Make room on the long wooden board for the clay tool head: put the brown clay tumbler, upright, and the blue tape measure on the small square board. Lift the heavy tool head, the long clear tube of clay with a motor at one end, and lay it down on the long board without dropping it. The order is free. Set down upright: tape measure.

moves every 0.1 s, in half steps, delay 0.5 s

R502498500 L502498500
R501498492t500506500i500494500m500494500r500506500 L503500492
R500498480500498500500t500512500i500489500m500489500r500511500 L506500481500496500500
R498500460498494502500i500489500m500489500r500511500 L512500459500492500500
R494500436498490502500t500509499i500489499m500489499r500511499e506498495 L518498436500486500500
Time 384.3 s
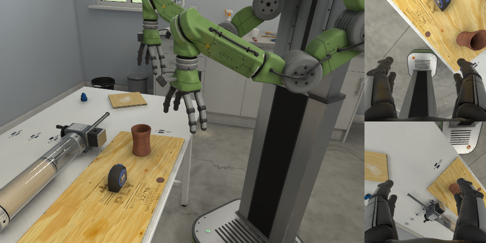C527 R471573515500600500554500416126t518426647i518574647m482574647r482426647e542536499 L505585422500600500446500584126t518574647i518426647m482426647r482574647e579545416

R492500412496484502500t500506500i500489500m500489500r500511500 L531498419500478500500
R489500399496480502500t500506500i500489500m500489500r500511500 L544498412500468500500
R489502393494478505500t500506500i500488500m500488500r500512500 L557500417500464500500
R488500391494476505500t500507500i500489500m500489500r500511500 L568500426498464500500
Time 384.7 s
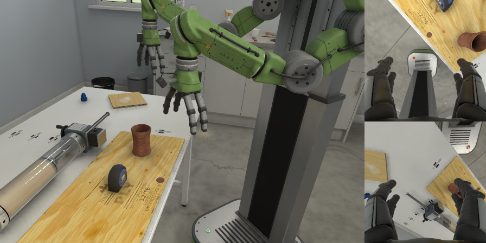C527 R471573511500600500555500417111t518437647i518564647m482564647r482436647e542537499 L506585418500600500444500583126t518574647i518426647m482426647r482574647e579545415

R489500393494474505500t500507500i500489500m500489500r500511500 L573500437498470500500
R487500393492472505500t500508500i500489500m500489500r500511500 L574498449498476500500
R485500393492472505500t500508500i500495500m500495500r500505500 L563498462498482498500
R486500391492472505500t500509500i500495500m500495500r500505500 L546500476498490498500
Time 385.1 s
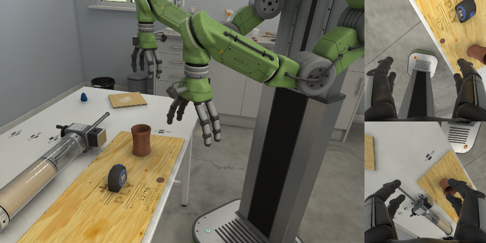C527 R468574491498600498565499424091t518444647i518551647m482551647r482449647e541537497 L514585401500600501429499570126t518574647i518426647m482426647r482574647e587545412

R486502391492472505500t500509500i500498500m500498500r500502500 L525500486498496498500
R484502391492472503500t500502500i500491499m500491499r500509499
R485500393492472505500t500513498i500476495m500476495r500524495 L502500500
R485500393492472505500t500503500i500497500m500497500r500503500
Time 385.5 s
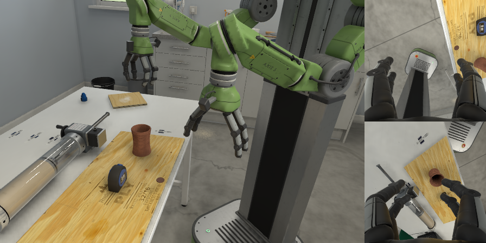C527 R465574469497600494579499438069t518454647i518539647m482539647r482461647e536539494 L528585390499600500417499556126t518574647i518426647m482426647r482574647e598546413

R487500393492474505500t500502500i500507501m500507501r500493501
R487498393492478505500t500496501i500514502m500514502r500486502
R487498397494480505500
R488500407494482503500
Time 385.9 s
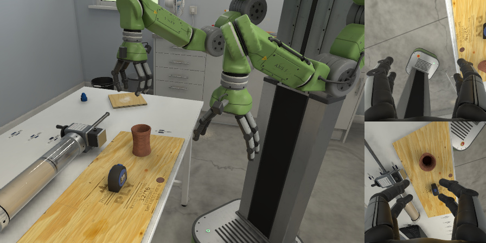C527 R461575446496599490589499455053t518461646i518530646m482530646r482470646e527540486 L531585388500600500416500554126t518574647i518426647m482426647r482574647e600546413

R492500428494488503500
R494498454496494502500
R496496478498496502500
R499496492
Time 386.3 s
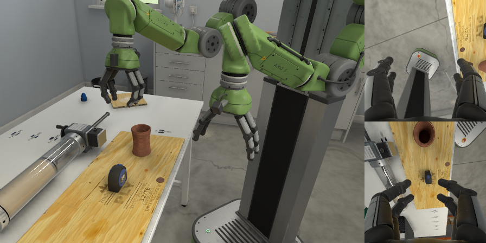C527 R458575424496599486596499471057t518463647i518536647m482536647r482464647e519539476 L531585388500600499416500554126t518574647i518426647m482426647r482574647e600545414

hold
hold
hold
hold
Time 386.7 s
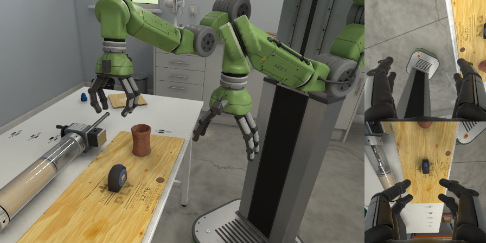C527 R456575412496599484597500477058t518463647i518537646m482537646r482463646e515537470 L531585388500600500416500554126t518574647i518426647m482426647r482574647e600545414

hold
R502498504
R502498504
hold
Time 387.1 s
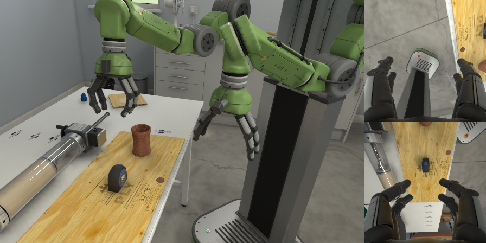C527 R457575412496599483597500478058t518463647i518537646m482537646r482463646e515537470 L531585388500600500416500554126t518574647i518426647m482426647r482574647e600545414

hold
L502500502
R502506500e500508500 L502508502e498508500
R502520500e500522500 L502520500e498520498
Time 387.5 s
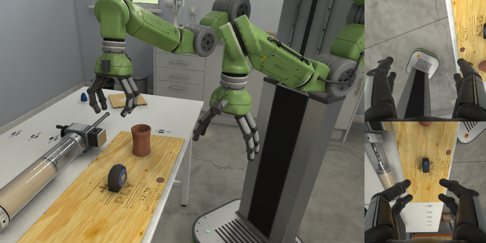C527 R456575412496599483597500477058t518463647i518537646m482537646r482463646e515537470 L531585388500600500416500554126t518574647i518426647m482426647r482574647e600545414

R502534502e500536500 L502534500e498536498
R500544502e500544500 L500544500e498544500
R500554502e500550502 L500554502e500550500
R502554502e500550500 L502554502e500552500
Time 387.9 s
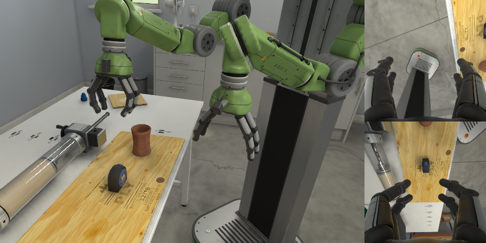C527 R456576412496599483597500478058t518463647i518537646m482537646r482463646e515537470 L531586388500600500416500554126t518574647i518426647m482426647r482574647e600546414

R502548500e500548500 L502550502e500550500
R502546500e500548500 L502546502e498548500
R502544502e500546500 L502544502e498546498
R502544502e500546500 L502544500e498546498
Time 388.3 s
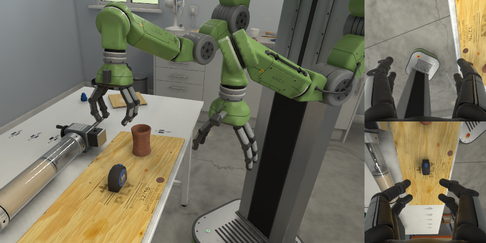C527 R456585412496599483597500478058t518463647i518537646m482537646r482463646e516546470 L531595388500600500416500554126t518574647i518426647m482426647r482574647e600555414

R500544502e500546500 L500544500e498546498
R500546500e500546500 L500546502e498546498
R502542500e500544500 L500542502e498544500
R502540502e500544500 L502542502e498544500
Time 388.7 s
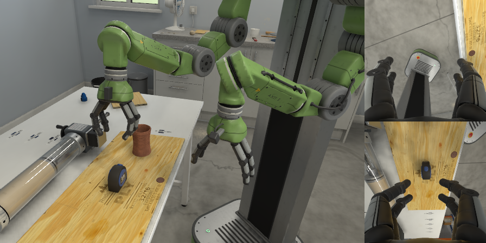C527 R457596412496599483597500478058t518463647i518537646m482537646r482463646e516556470 L531605388500600500416500554126t518574647i518426647m482426647r482574647e600565414

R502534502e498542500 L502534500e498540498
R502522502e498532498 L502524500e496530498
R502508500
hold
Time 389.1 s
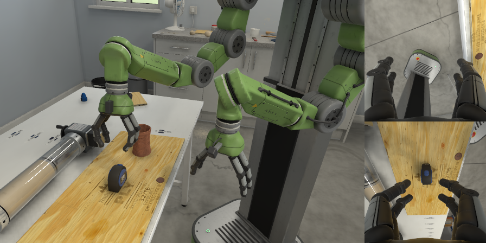C527 R456605412496599483597500477058t518463647i518537646m482537646r482463646e516566470 L531615388500600500416500554126t518574647i518426647m482426647r482574647e600574414

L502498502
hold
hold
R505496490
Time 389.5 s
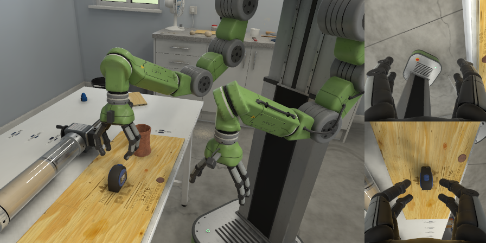C527 R456610412496599483597500477058t518463647i518537646m482537646r482463646e515572470 L531620388500600500416500554126t518574647i518426647m482426647r482574647e600581414

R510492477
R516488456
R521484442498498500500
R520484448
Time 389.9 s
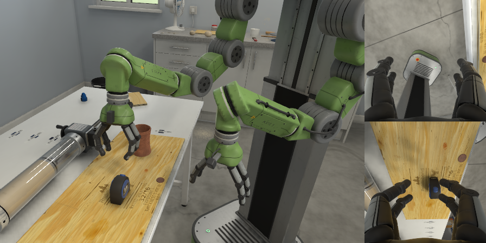C527 R457610412496599483597500478058t518463647i518537646m482537646r482463646e515572470 L531620388500600500416500554126t518574647i518426647m482426647r482574647e600580414

R515488465
R509494485
R504496496
hold
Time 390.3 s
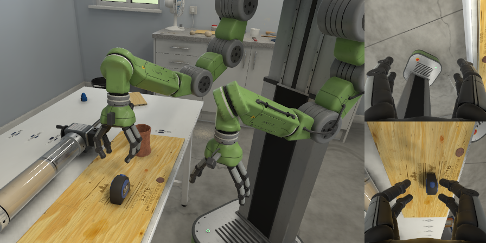C527 R459608404496599483598500478058t518463647i518537646m482537646r482463646e515570465 L531620388500600500416500554126t518574647i518426647m482426647r482574647e600580414

hold
R502510500
R502522498500498500500
R503542494
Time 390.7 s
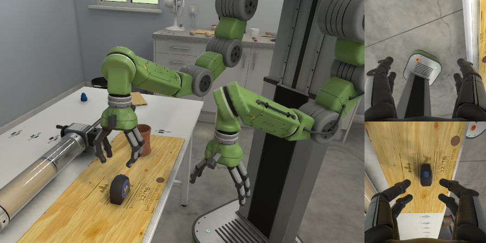C527 R461607399496598483598500478058t518463647i518537646m482537646r482463646e515569463 L531620388500600500416500554126t518574647i518426647m482426647r482574647e600580414

R503556490500496502500
R501564488500498502500
R501562488t500503500i500497500m500497500r500503500
R501552492t500505500i500495500m500495500r500505500
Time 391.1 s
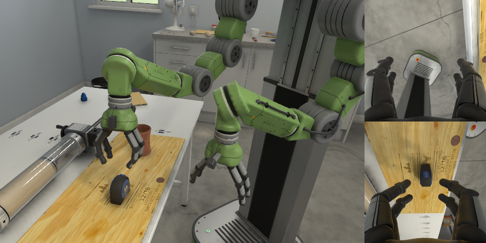C527 R461609399496598483598500479058t518463647i518537646m482537646r482463646e515569463 L531620388500600500416500554126t518574647i518426647m482426647r482574647e600580414

R500538496t500505500
R500526498t500501500i500498500m500498500r500502500
R502522498t500506499i500491499m500491499r500508499
Rt500502500i500498500m500498500r500502500
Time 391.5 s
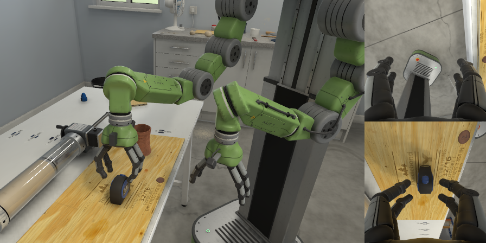C527 R461622396497599483598500480057t518463647i518537646m482537646r482463646e515572462 L531620388500600500416500554126t518574647i518426647m482426647r482574647e600580414

Rt500506499i500493499m500493499r500507499
R500498502t500499500i500502500m500502500r500498500
Rt500502500i500498500m500498500r500502500
Rt500504501i500496501m500496501r500504501
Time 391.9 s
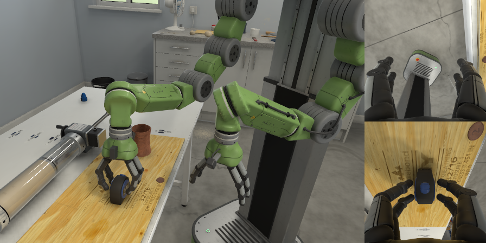C527 R461629395496599483598500480048t518468647i518532646m482532646r482468646e516574462 L531620388500600500416500554126t518574647i518426647m482426647r482574647e600580414

Ri500496501m500496501r500504501
Rt500505500i500496500m500496500r500504500
Rt500506500i500495500m500495500r500505500
Rt500506500i500495500m500495500r500505500
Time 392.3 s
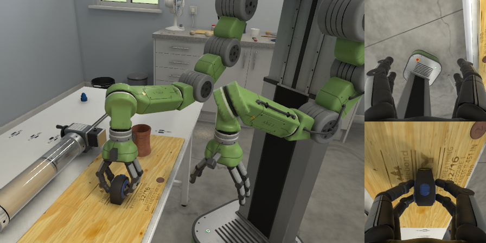C527 R461629395496598483598500480041t518471646i518528646m482528646r482471646e516574462 L531620388500600500416500554126t518574647i518426647m482426647r482574647e600580414

Rt500501500i500495500m500495500r500505500
Rt500504499i500495499m500495499r500505499
Rt500511496i500485495m500486495r500514495
Rt500518493i500477491m500478491r500523491
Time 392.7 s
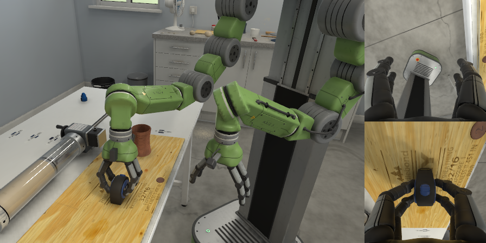C527 R461629395496598483598501480031t518477647i518524647m482524647r482476647e516574462 L531620388500600500416500554126t518574647i518426647m482426647r482574647e600580414

R502496500t500519492i500475489m500475489r500525489
R502486500m500476490
R500470500r500524490
R500444502
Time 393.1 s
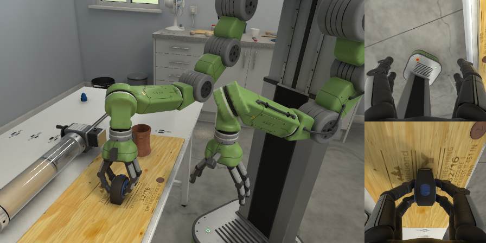C527 R461629395496598483598501480028t518478647i518522647m482522647r482478647e516574462 L531620388500600500416500554126t518574647i518426647m482426647r482574647e600580414

R500428502
R502434502
R502456502
R502478502
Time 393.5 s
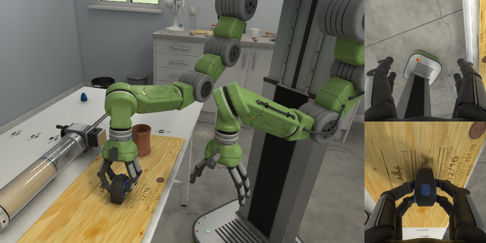C527 R461627395496598483598500480026t518480646i518522646m482521646r482479646e516573462 L531620388500600500416500554126t518574647i518426647m482426647r482574647e600580414

R500490500
hold
hold
R501490514500502500500
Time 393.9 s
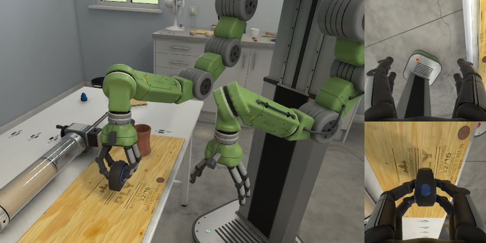C527 R461615395496598483598501480026t518480646i518522646m482521646r482479646e515571461 L531620388500600500416500554126t518574647i518426647m482426647r482574647e600580414

R498480528500504500500
R492466551500508500500
R488454571500512500500
R484448592500518500500
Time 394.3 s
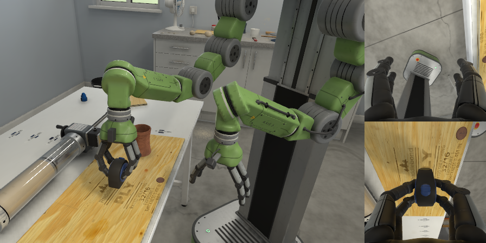C527 R461614395496598483598500480026t518480646i518522646m482521646r482479646e515570461 L531620388500600500416500554126t518574647i518426647m482426647r482574647e600580414

R485450604500520500500
R484454610502522498500
R482460610502524498500
R482466612502524498500
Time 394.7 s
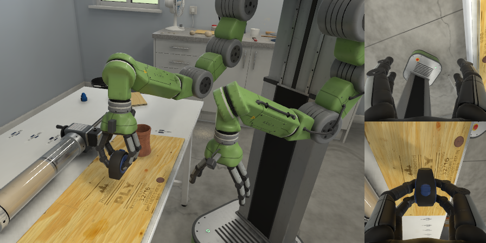C527 R459608404495598483597501475026t518480646i518522646m482521646r482479646e516571466 L531620388500600500416500554126t518574647i518426647m482426647r482574647e600580414

R482472614502526500500
R482478616502526500500
R482484616502526500500
R480488618502528500500
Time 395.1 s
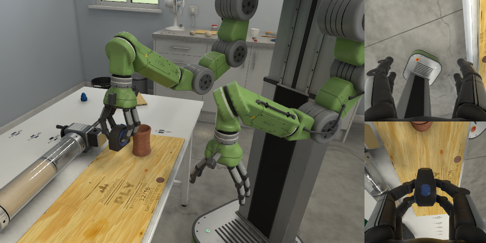C527 R456599426493598483592500460026t518480646i518522646m482521646r482479646e518571476 L531620388500600500416500554126t518574647i518426647m482426647r482574647e600580414

R480492618502528498500
R482496618502528498500
R482498618502530500500
R482498616502530500500
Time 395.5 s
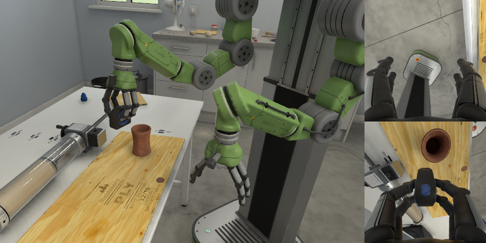C527 R452595450490598485583500444026t518480646i518522646m482521646r482479646e521570486 L531620388500600500416500554126t518574647i518426647m482426647r482574647e600580414

R482498616502530500500
R482498616502530500500
R482498618502530500500
R482498618502530500500
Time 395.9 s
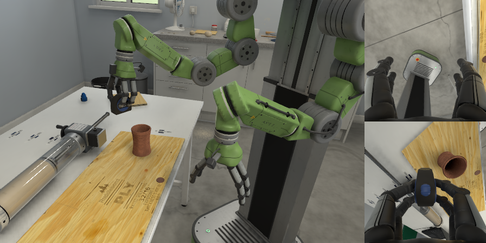C527 R448594474488598487570499429026t518480646i518522646m482521646r482479646e522569493 L531620388500600500416500554126t518574647i518426647m482426647r482574647e600580414

R482498616502530500500
R482496616502530502500
R484496616502530502500
R484496616502528500500
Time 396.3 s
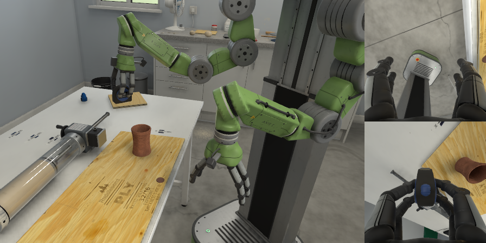C527 R443594498486598490553499415026t518480646i518522646m482521646r482479646e520568500 L531620388500600500416500554126t518574647i518426647m482426647r482574647e600580414

R482498616502526500500
R482500614502524502500
R482502614502522502500
R484506614502524502500
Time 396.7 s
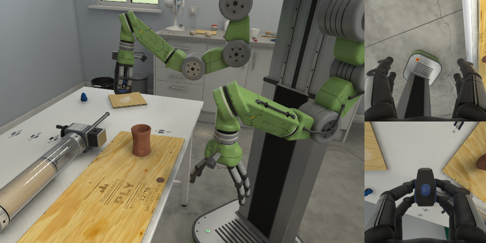C527 R439594522484598493534499406026t518480646i518522646m482521646r482479646e515568507 L531620388500600500416500554126t518574647i518426647m482426647r482574647e600580414

R484510614502526500500
R484516614502526500500
R482522612502526502500
R483536606502528502500
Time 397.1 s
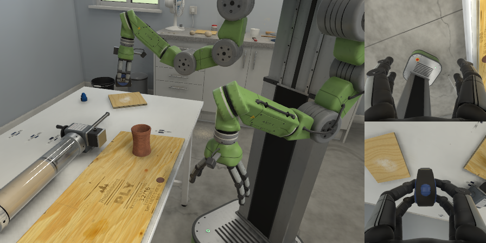C527 R435595546483599496517499402026t518480646i518522646m482521646r482479646e508566518 L531620388500600500416500554126t518574647i518426647m482426647r482574647e600580414

R485546602502528502500
R486556596502524504500
R488562587502518504500
R490566565502512502500
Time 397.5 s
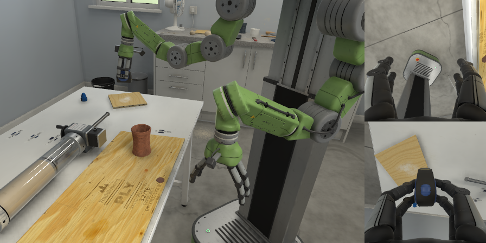C527 R431600570484599499499499400026t518480646i518522646m482521646r482479646e502563530 L531620388500600500416500554126t518574647i518426647m482426647r482574647e600580414

R494566541502508502500
R498564518
R500556504
R502540498
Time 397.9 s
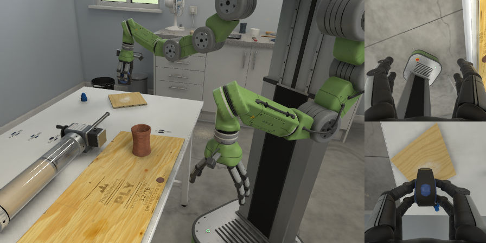C527 R428612591484599502483499402026t518480646i518522646m482521646r482479646e497557540 L531620388500600500416500554126t518574647i518426647m482426647r482574647e600580414

R502526496t500513496i500480493m500481493r500518494
R502510498502500502500t500504499i500493498m500493498r500506498
Rt500499500i500501500m500501500r500499500
Rt500499500m500501500r500499500 L502500500
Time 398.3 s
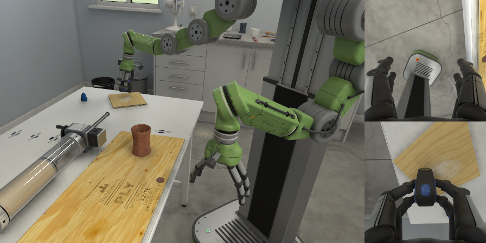C527 R427626597484599502479499402026t518480646i518522646m482521646r482479646e495554544 L531620388500600500416500554126t518574647i518426647m482426647r482574647e600580414

Rt500499500i500502500m500502500r500499500
R502500498t500498500i500502500m500502500r500498500
Rt500494500i500505500m500505500r500495500
Rt500488500i500510500m500510500r500489500
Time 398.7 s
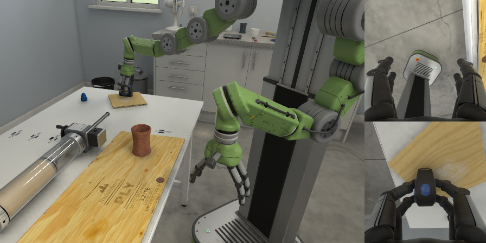C527 R427629596483599503479500402028t518478647i518523647m482522647r482478646e495554544 L531620388500600500416500554126t518574647i518426647m482426647r482574647e600580414

Rt500490500r500491500
Rt500494500
hold
hold
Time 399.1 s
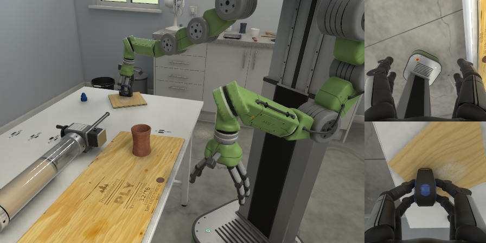C527 R427629596483599503479500402034t518475647i518525647m482525647r482475647e495554544 L531620388500600499416500554126t518574647i518426647m482426647r482574647e600580413

hold
hold
hold
hold
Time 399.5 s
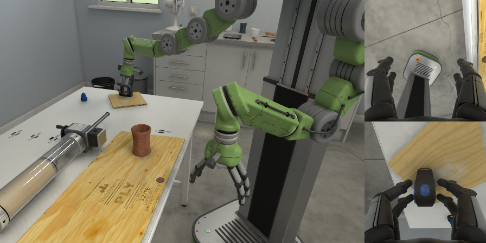C527 R427629596483599503479500402052t518466647i518534647m482533647r482467647e495554544 L531620388500600499416500554126t518574647i518426647m482426647r482574647e600580414

R504496498
R506494497
hold
hold
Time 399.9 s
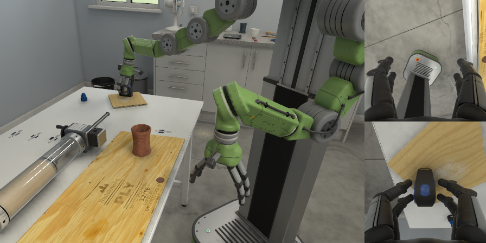C527 R427629596483599503479500402052t518466647i518534647m482534647r482466647e495554544 L531620388500600499416500554126t518574647i518426647m482426647r482574647e600580414

hold
R504486500
R506470497
R512444497
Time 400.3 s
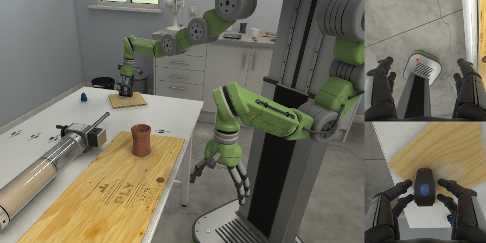C527 R427629596483599503479500402052t518466647i518534647m482534647r482466647e495555544 L531620388500600499416500554126t518574647i518426647m482426647r482574647e600580414

R517424492
R524412474500496500500
R528416451500492498500t500498500i500502500m500503500r500497500
R531442423500486496500t500492500i500508500m500508500r500492500
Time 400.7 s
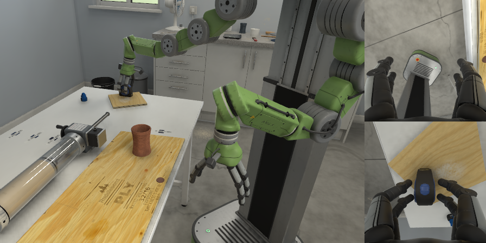C527 R427626596483599503479500402052t518466647i518534647m482534647r482466647e496556543 L531620388500600499416501554126t518574647i518426647m482426647r482574647e600580414

R530468403500480496500t500487500i500513500m500514500r500486500
R531486393500476496500t500484500i500516500m500516500r500484500
R531488391500474496500
R533490391499472494500
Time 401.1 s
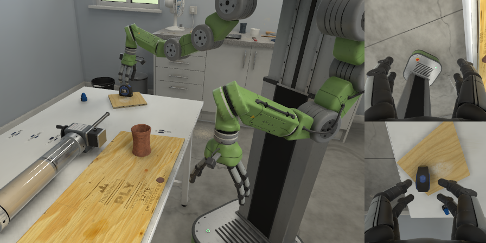C527 R432610591483598504481501402053t518466647i518534647m482534647r482466647e500561539 L531620388500600499416501554126t518574647i518426647m482426647r482574647e600580414

R531490391499470494500
R531490393499468494500
R531490391501466494500
R531490391501466494500
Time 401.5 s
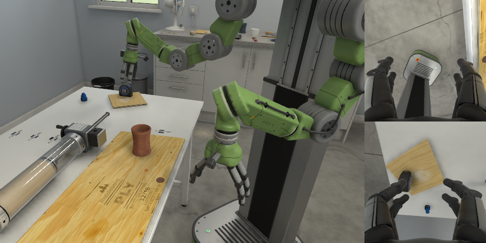C527 R438605570484599503497502400084t518450647i518549647m482549647r482450647e507569527 L531620388500600499416501554126t518574647i518426647m482426647r482574647e600580413

R531490391499466494500
R531490391499466494500
R533490391499464494500
R533490391501464494500
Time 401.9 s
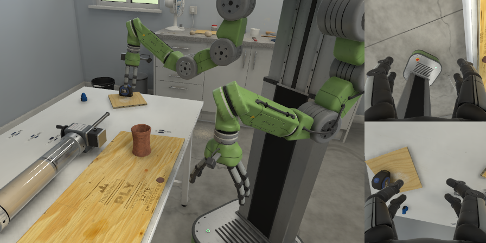C527 R444603548487599501519503402088t518448647i518552647m482552647r482448647e515572515 L531620388500600499416501554126t518574647i518426647m482426647r482574647e600580413

R531490393501466494500
R531490391501466494500
R531490391499466494500
R533490391499466494500
